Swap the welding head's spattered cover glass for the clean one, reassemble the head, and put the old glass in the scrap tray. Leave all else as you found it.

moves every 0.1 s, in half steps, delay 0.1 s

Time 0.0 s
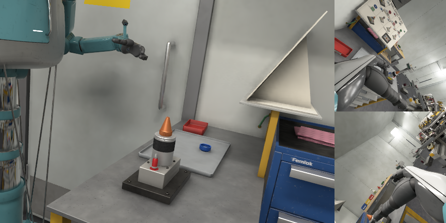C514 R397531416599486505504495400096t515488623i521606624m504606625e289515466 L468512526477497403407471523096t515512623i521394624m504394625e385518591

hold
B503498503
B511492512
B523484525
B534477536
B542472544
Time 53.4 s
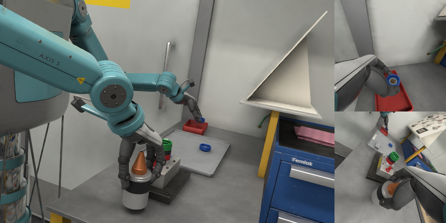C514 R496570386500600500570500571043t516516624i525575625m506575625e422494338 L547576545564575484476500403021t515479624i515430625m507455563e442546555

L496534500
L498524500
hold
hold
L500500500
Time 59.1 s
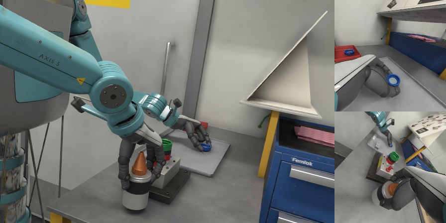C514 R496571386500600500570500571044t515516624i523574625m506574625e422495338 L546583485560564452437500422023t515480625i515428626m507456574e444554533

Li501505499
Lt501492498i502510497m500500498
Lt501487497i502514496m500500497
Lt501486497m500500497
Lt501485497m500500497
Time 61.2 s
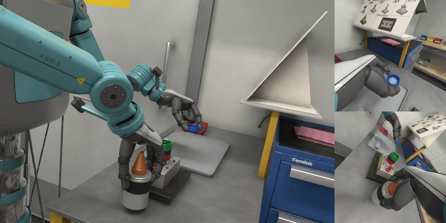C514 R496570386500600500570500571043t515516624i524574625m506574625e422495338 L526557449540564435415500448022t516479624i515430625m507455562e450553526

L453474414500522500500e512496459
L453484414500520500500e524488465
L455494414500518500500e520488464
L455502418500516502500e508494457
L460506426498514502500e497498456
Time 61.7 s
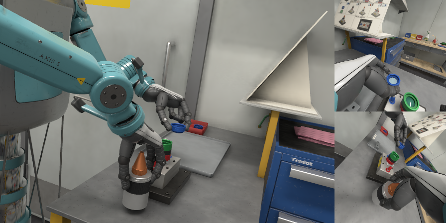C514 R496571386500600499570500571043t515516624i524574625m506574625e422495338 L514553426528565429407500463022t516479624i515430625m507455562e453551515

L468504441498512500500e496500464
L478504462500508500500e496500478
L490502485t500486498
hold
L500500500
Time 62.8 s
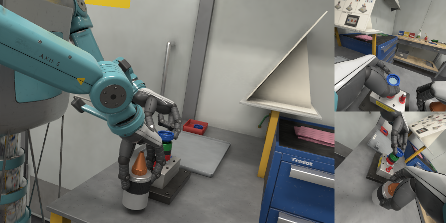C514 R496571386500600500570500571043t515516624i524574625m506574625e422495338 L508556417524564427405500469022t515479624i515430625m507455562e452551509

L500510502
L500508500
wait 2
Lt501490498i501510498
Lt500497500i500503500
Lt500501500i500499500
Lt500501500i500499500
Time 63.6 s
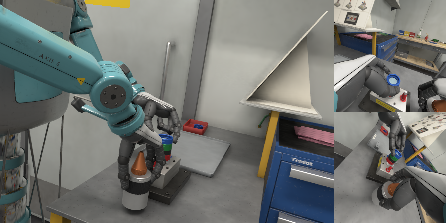C514 R496571386500600500570500571043t516516624i524574625m506574625e422495338 L508558417524564427405500469024t515481625i515428625m507455562e451552510

L500502500t500502500i500499500
Lt500502500i500498500
Lt500505500i500493500m500501502
Li500493500m500501506
Lt500503500m500501508
Lm500501507
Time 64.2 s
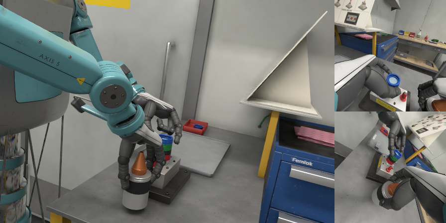C514 R496571386500600500570500571043t516516624i524574625m506574625e422495338 L508558417524564427405500469032t515486625i515422626m507456566e451552510

Lm500500505
Lm499500504
hold
Lm500500501
hold
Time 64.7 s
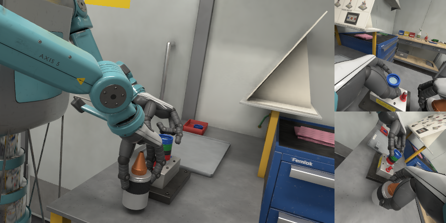C514 R496571386500600500570500571043t516516624i524574625m506574625e422495338 L508558417524564427405500469033t515486625i515421626m506457574e451552510

hold
Rt502537489 L495488513
R500494502 L493478525
R501476506500496500500 L490470535
R503452512500492500500 L486468544
R506424517500486500500 L491470563502506500500e510496559
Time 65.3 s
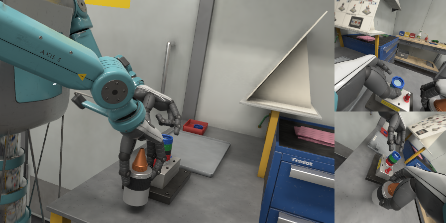C514 R497564387500600500568500574043t515516624i524574625m506574625e422493338 L506551425523564427405500469033t515486625i515421626m506457574e451552515

R508404521500484500500 L499478583504512500500e515490587
R511394527500482498500 L508490594504516502500e513482603
R512400535500478500500 L510498595504516502500e506476610
R520422554500472500500 L512502593506518501500
R530448575500466500500 L511502589506518501500
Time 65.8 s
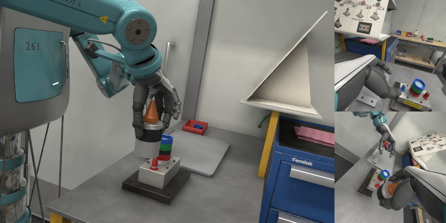C514 R501540398501600500550500586043t515516624i524574625m506574625e427484340 L507550450512568428401500483033t515486625i515421626m506457574e453547541

R535476589500466500500 L510500571504514502500
R534496589500470500500e569504563 L507500552502510502500
R526508574500482500500e552504553 L503500526
R519510550500492498500e534506537 L501500508
R511506525e516500518
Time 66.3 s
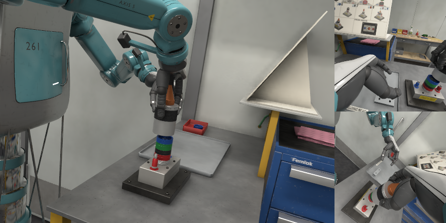C514 R507540416501600499534500594043t515516624i524574625m506574625e442485354 L508550459507569428401500489033t515486625i515421626m506457574e452541555

R503500508
hold
hold
hold
R502504500
R502510498
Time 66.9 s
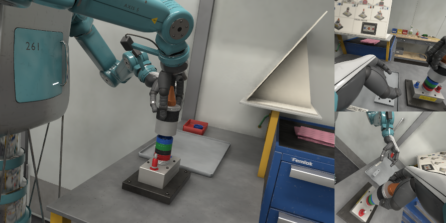C514 R508541417502600500534500594043t515516624i524574625m506574625e442485355 L508550459507569428401500489033t515486625i515421626m506457574e452541555

R502514498
R500512500
R500512502
R500510500
R500506500
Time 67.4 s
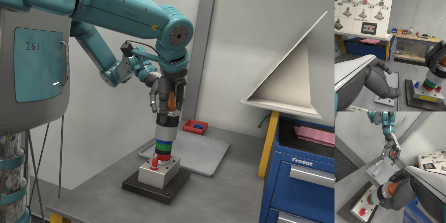C514 R508544417502600500534500594043t515516624i524574625m506574625e442487355 L508550459507569428401500489033t515486625i515421626m506457574e452541555

hold
hold
hold
R500514500
R500530500500500502500
R500542500
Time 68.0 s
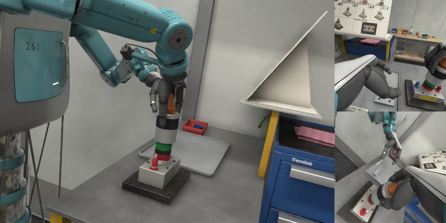C514 R508548416501600500534500594043t515516624i524574625m506574625e443489356 L508550459507569428401500489033t515486625i515421626m506457574e452541555

R500544500500500502500
R498536500
R500526500
R500520500
R500514500
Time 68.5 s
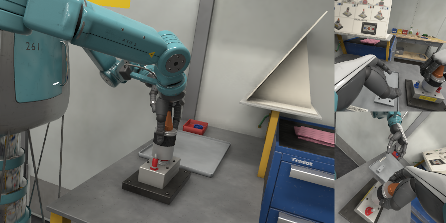C514 R508557416500600500534500594043t515516624i524574625m506574625e443495357 L508550459507569428401500489033t515486625i515421626m506457574e452541555

R500508500t501536489
hold
hold
R500500500500516500500e497486492
R500500500500534500500
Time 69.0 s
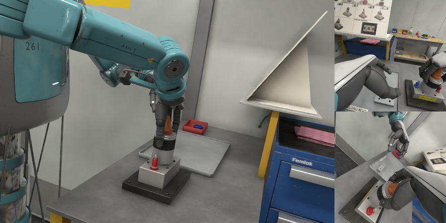C514 R508558417500600500541500591044t514515624i524574625m506574625e443494356 L508550459507569428401500489033t515486625i515421626m506457574e452541555

R502500498500550500500
R502502498500560500500
R502502498500564500500
R500502498500564500500
R500502498500564502500
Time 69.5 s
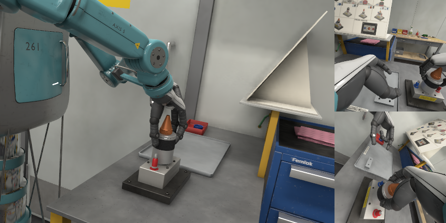C514 R508558417500600499579500562044t513516624i524574625m506574625e442484354 L508550459507569428401500489033t515486625i515421626m506457574e452541555

R500502498500570502500t504537490
R502502498500582500500
R502500498500594500500
R502500498500600500500
R502500498500604500500e538520558
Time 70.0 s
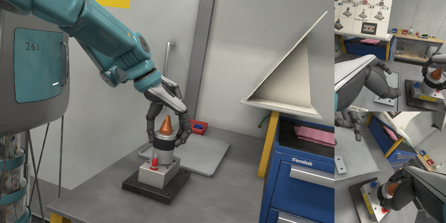C514 R509558416500600500598500481044t514515624i524574625m506574625e446487360 L508550459507569428401500489033t515486625i515421626m506457574e452541555

R500500498500606500500
R500500498500606500500t505538489i498481495e540518578
R500500498498604500500
R500500498498604500500
R500500498500604500500e523526582
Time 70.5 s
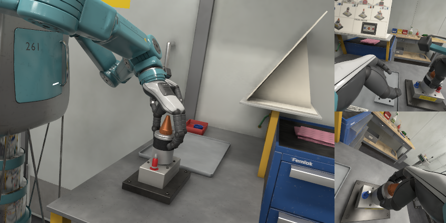C514 R509558416500600500541500409044t514515624i525573625m506574625e455493380 L508550459507569428401500489033t515486625i515421626m506457574e452541555

R500500498500604500500
R500500498498604500500
R498500498498600500500
R498500500500586498500
R498500500500564498500
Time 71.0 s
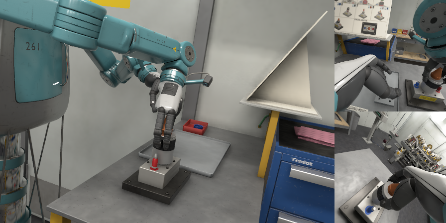C514 R508558416500600500462500407044t514515624i525573625m506574625e458499401 L508550459507569428401500489033t515486625i515421626m506457574e452541555

R498500500500534500500
Rt506538489
hold
hold
Rt504535491i497483496m499483494
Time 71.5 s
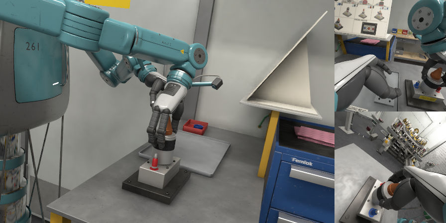C514 R508558416500600500449500414044t516515624i525573625m506573625e458500406 L508550459507569428401500489033t515486625i515421626m506457574e452541555

R502500502500496500500t501516498i499493499m500492498
R502500502500494500500t499500500i501500500m501500500
R500500502500492500500t500499500i500501500m501501500
R500500500500490500500t500499500i500501500m500501500
R500500500500484500500t500498500i500501500m500502500e502492484
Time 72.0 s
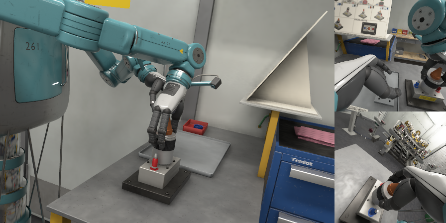C514 R508558416500600500454500411048t516513625i525576625m507576625e458500404 L508550459507569428401500489033t515486625i515421626m506457574e452541555

R502500500500466500500t499496500i500503500m500503500
R502500500500442500500t499495500i499507500m500508500
R502500500500418500500t499498500i499506500
R502500500500402500500t500501500i499503500m500503500e491476414
R500500500500396500500
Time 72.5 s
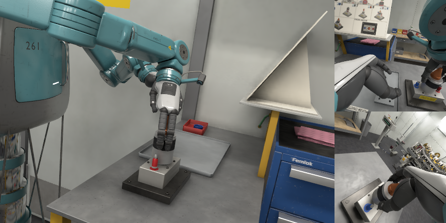C514 R509558416500600500521500402058t515509625i524582625m506583625e457496389 L508550459507569428401500489033t515486625i515421626m506457574e452541555

R498500500500394500500t500502500m500499500
R500500500500392500500e475470414
R500500502500392502500
R500500502502394502500e461474416
R500500502502394500500
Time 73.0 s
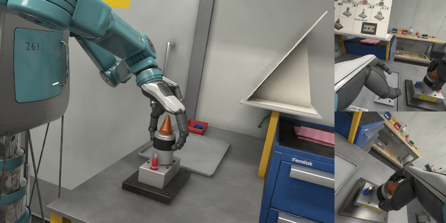C514 R508558416500600499593500463057t515511625i524582625m506583625e450489367 L508550459507569428401500489033t515486625i515421626m506457574e452541555

R498500500502392500500
R500498500502394500500e462480446
R502498500502408500500
R502498500502424500500e489466487
R500502500500430502500
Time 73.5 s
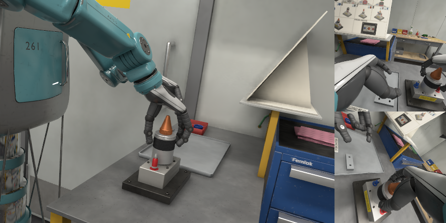C514 R508558416500600499589500545057t515511625i524582625m506583625e442483355 L508550459507569428401500489033t515486625i515421626m506457574e452541555

R504498500500436500500
R504498500502440500500
R504498500500442500500e495554492
R500500500500438500500e496580496
R500502500500426500500e503592514
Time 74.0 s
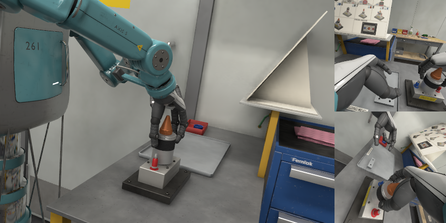C514 R508558416500600500551501586057t515511625i524582625m506583625e442490354 L508550459507569428401500489033t515486625i515421626m506457574e452541555

R500502500500414500500
R498502500500404500500
R500498500500396500500
R498500502500404500500
R500500502500422498500
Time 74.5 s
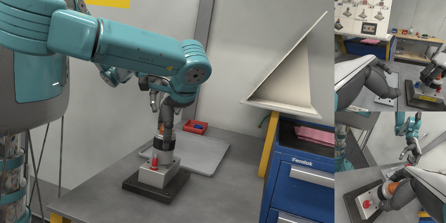C514 R508558416500600501469499595057t515511625i524582625m506583625e451501373 L508550459508569428401500489033t515486625i515421626m506457574e452541555

R500500500498452498500
hold
hold
hold
hold
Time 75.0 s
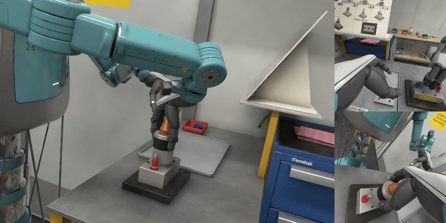C514 R508558416500600501456500590057t515511625i524582625m506583625e455500381 L508550459507569428401500489033t515486625i515421626m506457574e452541555

R500500502498502500500t500504500i500496500m500495500
R500500500498504500500i500495500
R502500498500506500500t500504500i500495500m500495500
R502500500500506500500t500504500i500495500m500495500
R500500500500506500500t500504500i500495500m500499500
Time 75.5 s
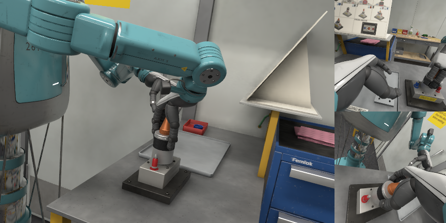C514 R508558416500600500459500591048t515514625i524577626m506577626e454500380 L508550459507569428401500489033t515486625i515421626m506457574e452541555

R500500500500506500500t500506499i500497499m500497499
R500502498500512500500t501519497i499493499m500492498
R500500500500520500500t503529493i498487497m499486496
R500500500500538500500t503531492i498485497m499485495
R500500500500558500500t504532491i498483496m500483495e466498429
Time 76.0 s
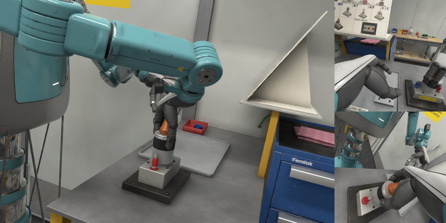C514 R508558416500600499476501597044t515517624i524576625m506576625e451501373 L508550459507569428401500489033t515486625i515421626m506457574e452541555

R502500500500582500500
R502500500500596498500
R500500500502592498500e456478430
R500500500502584500500
R500500500502578500500
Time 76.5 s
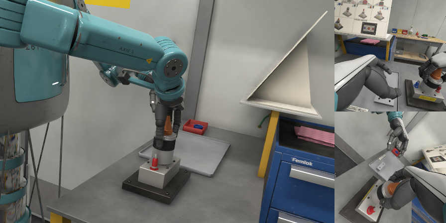C514 R508558416500600499556501583044t515517624i524575625m507575625e441496355 L508550459507569428401500489033t515486625i515421626m506457574e452541555

R500500500502574500500
R500500500502574500500e495486492
R500500500500578500500
R500500500500586500500
R502500500502592500500
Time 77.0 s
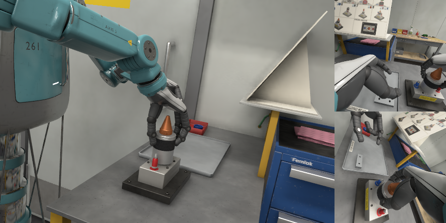C514 R508558416500600500597500525043t515517624i524575625m507576625e440494353 L508550459507569428401500489033t515486625i515421626m506457574e452541555

R502500500500600500500
R502500500500606500500e540518558
R502500500500608500500
R502500498498608500500
R502500498498610500500e541520588
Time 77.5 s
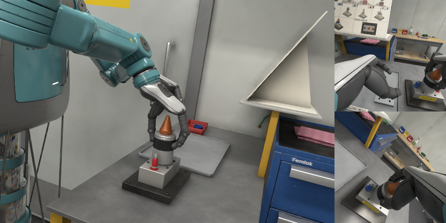C514 R508558416500600501583500444044t515516624i524575625m507575625e449500368 L508550459507569428401500489033t515486625i515421626m506457574e452541555

R500500498498610500500
R500500498498608500500e534500595
R498502498498608502500e532474595
R500500498498610502500e524476598
R500500500498608502500e512492597
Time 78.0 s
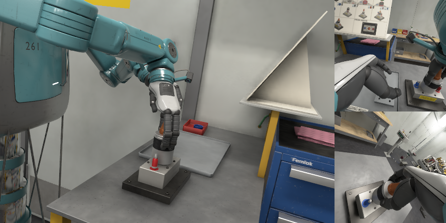C514 R508558416500600500500500400044t514516624i524575625m507575625e457498392 L508550459508569428401500489033t515486625i515421626m506457574e452541555

R498500500500592500500t506533491i498485497
R498500500500572500500
R498500500500542502500
hold
R498500498500504502500
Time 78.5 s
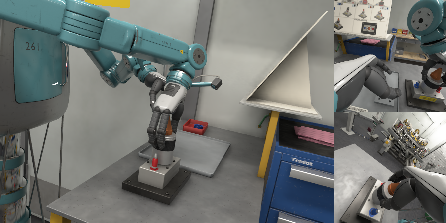C514 R508558416501600500449500414044t514516624i524575625m507575625e458499406 L508550459507569428401500489033t515486625i515421626m506457574e452541555

hold
hold
R500500500500498502500t503517497i499492499m500492498
R500500498500496502500t499500500i500499500m500499500
R500500498500492502500t500499500i500501500m500501500
R500500500500484502500t500499500i500502500m500501500
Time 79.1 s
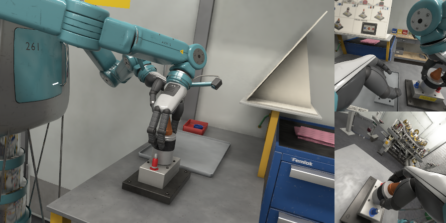C514 R508558416501600499451500413046t514514624i524575625m506576625e458499406 L508550459507569428401500489033t515486625i515421626m506457574e452541555

R500500500500464502500t501499500i500502500m500502500
R498500500502442502500t500498500i500503500m500502500e502488441
R498500500502418502500t500495500i500505500m500506500
R500500500500402502500m500504500
R500502500500394500500t501499500e487474413
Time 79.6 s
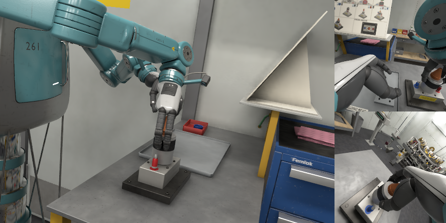C514 R509558416500600499509499400057t514510624i524581625m506582626e457496390 L508550459507569428401500489033t515486625i515421626m506457574e452541555

R500500500500392500500t501501500
R498500500500392502500
R498500502500392502500e469472415
R500500502502392502500t500501500
R500500502502394502500e457478420
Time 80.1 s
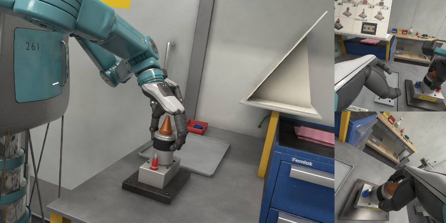C514 R509558416500600499583499445057t515510624i524582625m506582626e450489367 L508550459507569428401500489033t515486625i515421626m506457574e452541555

R500500502502394500500
R500498502502394500500e462480446
R500498500502408500500
R502498500502422500500e489466487
R500502500500430502500
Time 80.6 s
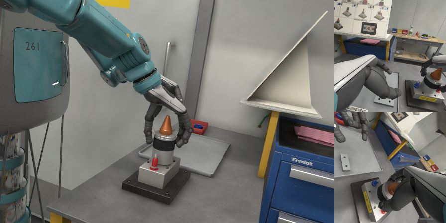C514 R508559416500600499592500539056t515511624i524582625m506582626e442483355 L508550459507569428401500489033t515486625i515421626m506457574e452541555

R504498500500436500500
R504498500502442500500
R504498500500444500500e495548492
R500500500500440500500e495578494
R498502500500426500500e503594512
